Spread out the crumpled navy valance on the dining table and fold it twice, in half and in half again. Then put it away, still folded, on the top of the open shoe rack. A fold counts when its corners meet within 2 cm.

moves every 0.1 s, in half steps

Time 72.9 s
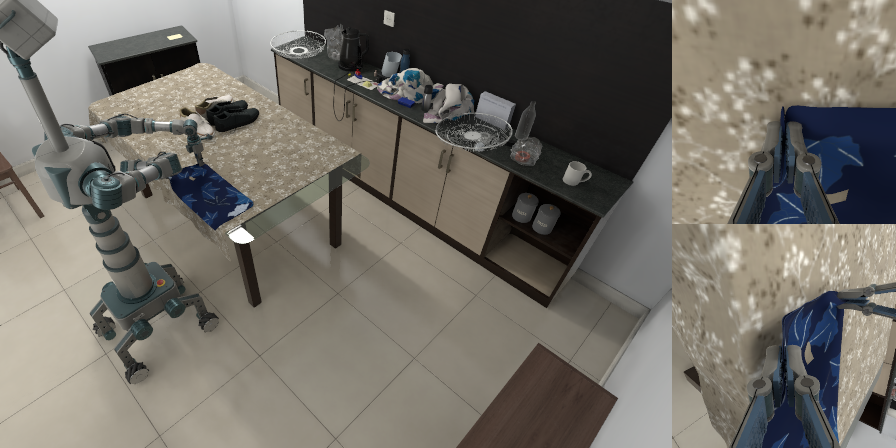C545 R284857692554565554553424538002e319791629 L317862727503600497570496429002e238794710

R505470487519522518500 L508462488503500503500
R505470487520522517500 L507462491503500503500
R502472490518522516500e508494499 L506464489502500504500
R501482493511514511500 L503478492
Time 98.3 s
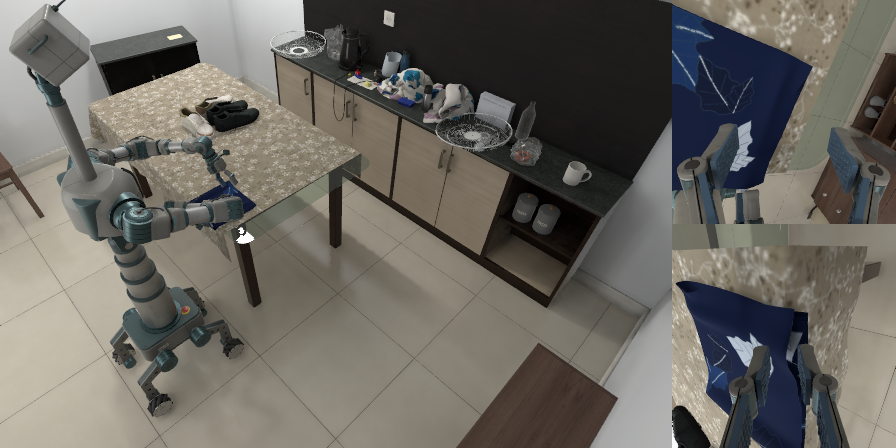C545 R352860612546577545446564446024e397793562 L373835652545587481580451464076e272799669

R483498481502500499500e492496512 L478490505477480486500
R487502486 L479492502476480489500
R491502489503500497500 L479492502474478489500
R493502490505500496500e488496514 L478494500474478489500
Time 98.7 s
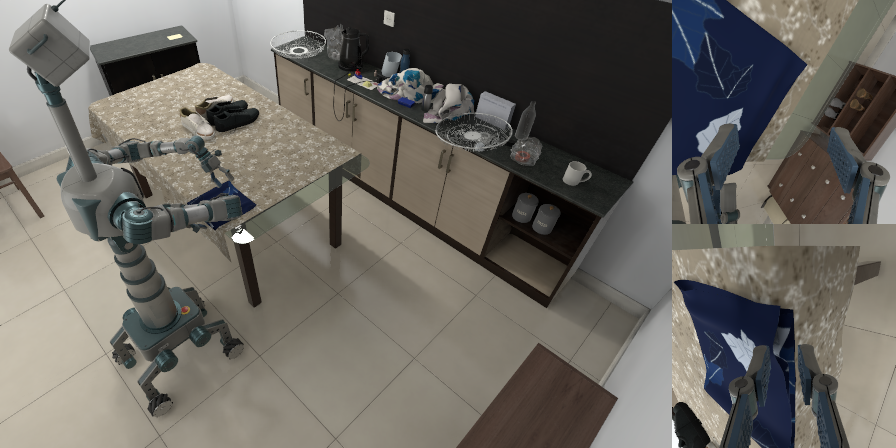C545 R349861610547575547447566447024e395793564 L369834653556579474579440487076e261803669

R493502490505500496500e487492516 L477494501474478489500
R493500490505500496500e487492516 L477492501474480489500
R493502490503500497500e487494516 L477492503475480491500
R494502492503500497500e487492516 L479494502475478491500
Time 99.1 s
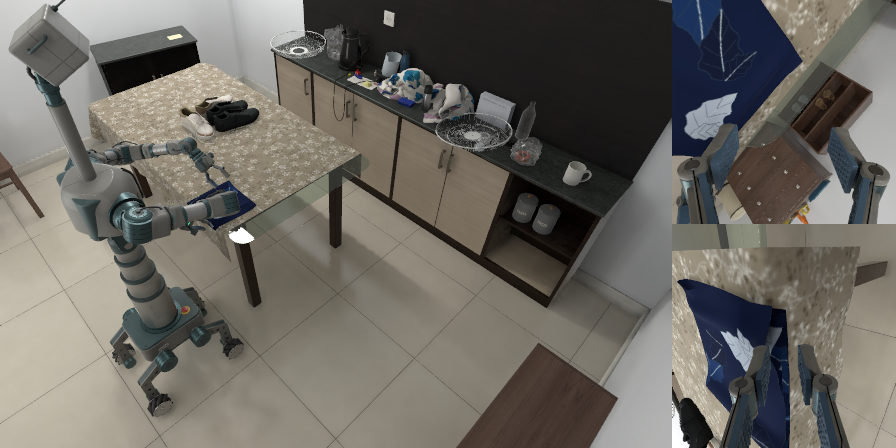C545 R347862608549572549449569449024e393791568 L364833654566569469575434512076e250807668

R494502492505500496500e486494517 L478494500475478491500
R497506493506500493500e484496518 L476496499475478491500
R498510494506500493500e484502513 L476496499473480492500
R500510496505502496500e488506507 L478496499473480492500
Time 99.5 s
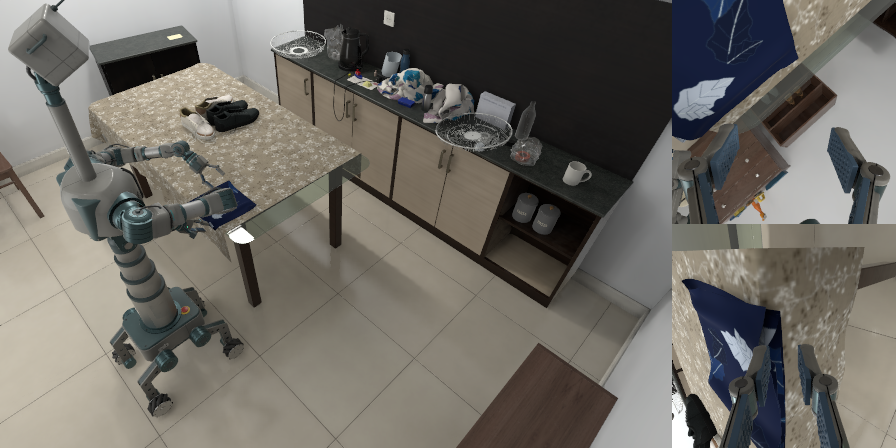C545 R347864607552568552452573452024e389791571 L359833655575558468566435536076e240809666

R500512496505500496500e488508507 L478496499473480494500
R500512496506500493500e485506511 L477498497473478494500
R500508496505500496500e485502511 L482498499479484496500
R498502496504500498500 L492496497490492498500
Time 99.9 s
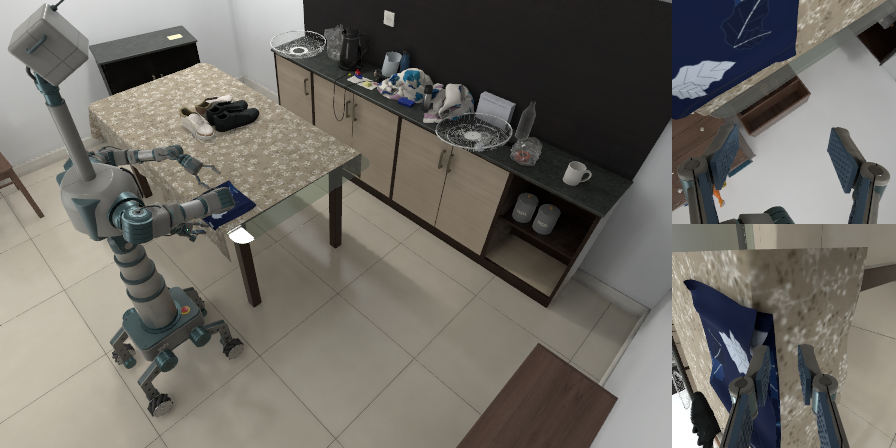C545 R347867607554564554454577455024e386792573 L354833655581550469558440555076e232810663

hold
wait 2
R499496498
hold
L500498496
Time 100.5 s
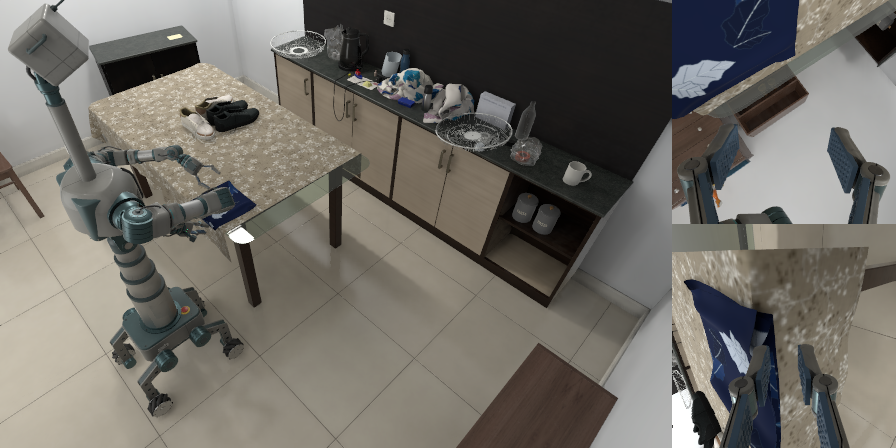C545 R347866607554564554454577455024e386792573 L355833655581550469558440556076e231810663

hold
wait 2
L500496496499500498500
L502492490494498496500
L507486482489496494500
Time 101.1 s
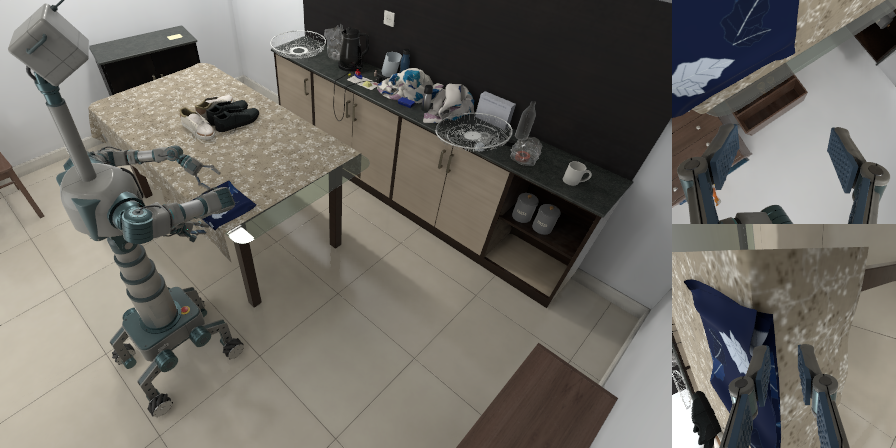C545 R347866607554564554454577455024e386792573 L355832654582548469557441557076e231811662

L512480471480494489500e499510494
L515470463470490485500e497508493
L515462459458486483500e494510492
L514456455448482481500e493514488
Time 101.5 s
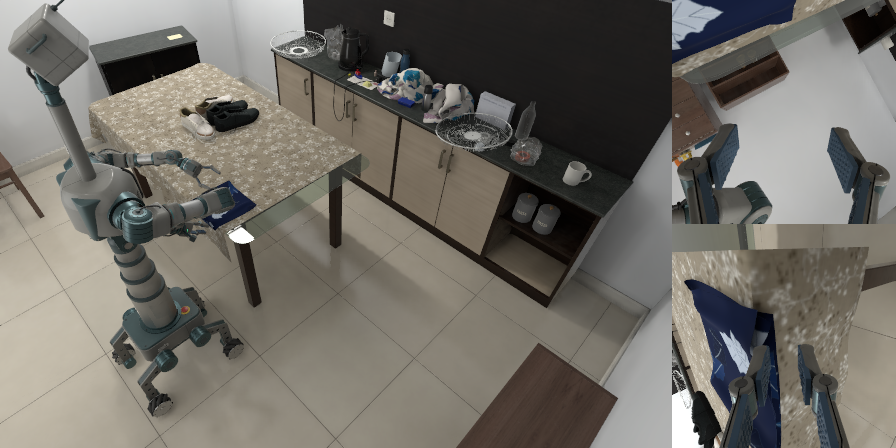C545 R347866607554564554454577455024e386792573 L358827648588533466547450573076e230812661

L512452458441480479500e492516486
L511448465432476479500e491516484
L504448474424470480500e488520481
L499454487417466483500e486522478
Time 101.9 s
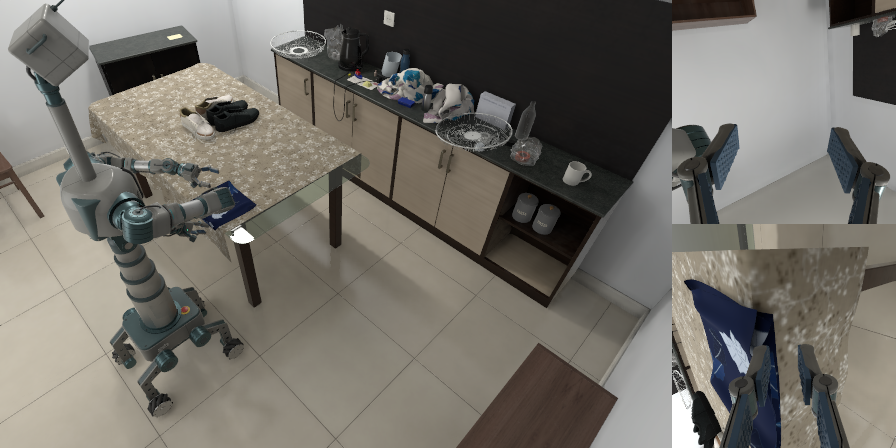C545 R347866607554564554454577455024e386792573 L360817641597503474526487596076e227815659

L491466499411464486500e485524474
L485482511407462490500e486526471
L476506521406458494500e484526472
L468526527406456499500e484522472
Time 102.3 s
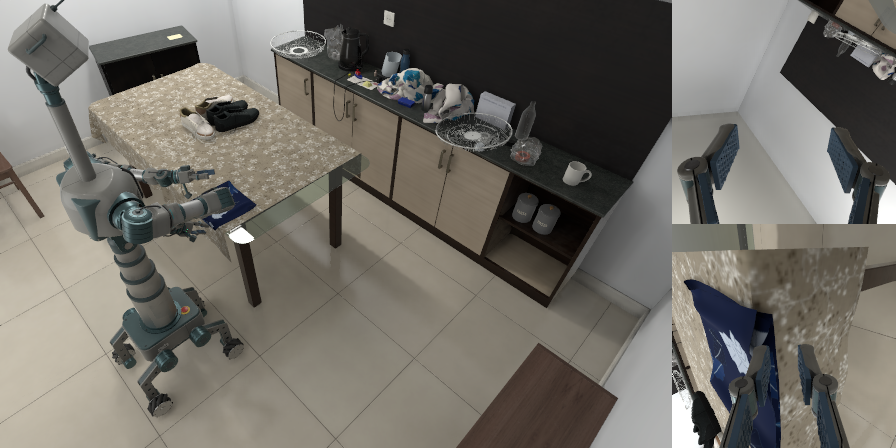C545 R347866607554564554454577455024e386792573 L356814644599489506500551586076e224818654

L456550525408454502500e483520475
L447568518412452507500e484516477
L437580511419452513500e484514477
L430586499425452517500e486512478
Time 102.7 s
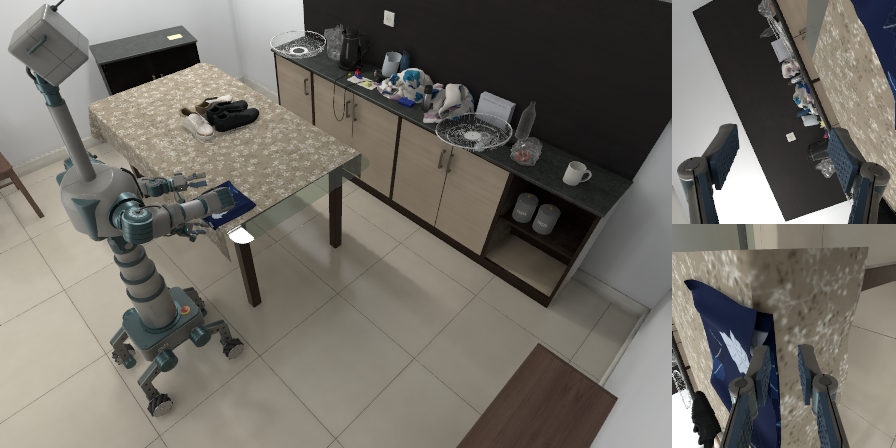C545 R347866607554564554454577455024e386792573 L345828648591510541476592532076e219821649

L425588488432454520500e487512479
L425584477442458522500e490510482
L425574473451462523500e491510484
L430562469459466522500e492508486
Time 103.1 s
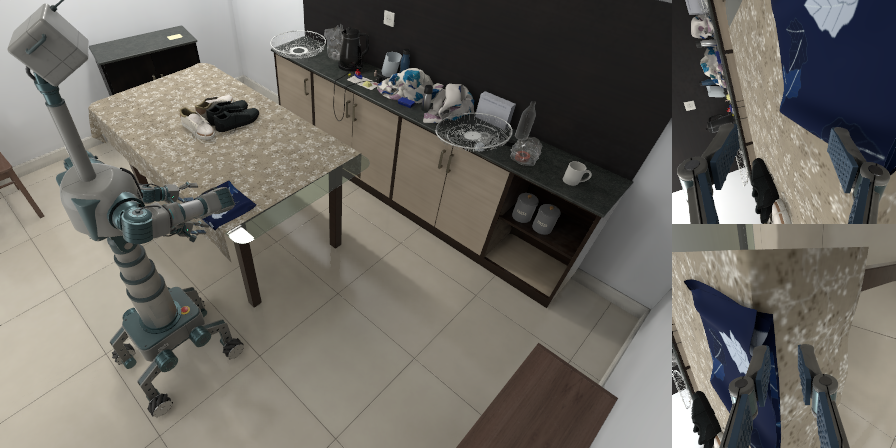C545 R347866607554564554454577455024e386792573 L329846645572544554460590480076e216823645

L437550470467472520500e495506489
L450536474475480517500e496504491
L463524479484486513500e498504494
L479512487491490508500
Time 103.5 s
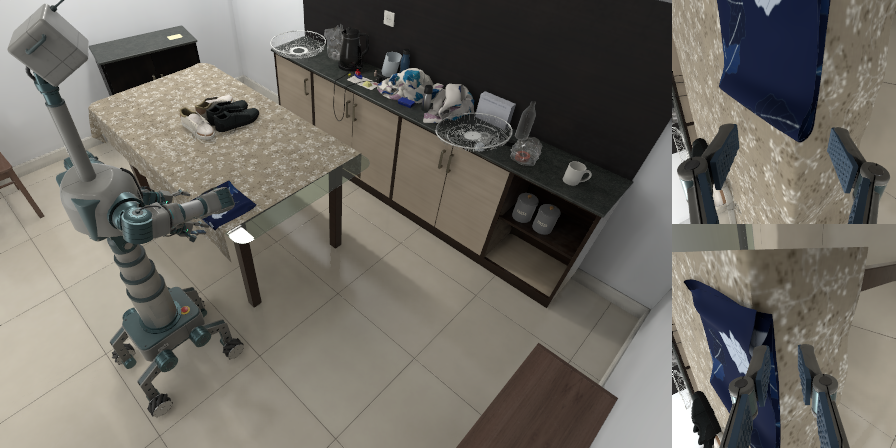C545 R347866607554564554454577455024e386792573 L318855640556562554455578457076e214824643

L492504492
hold
hold
R501496497500500500536 L499510498500500500484
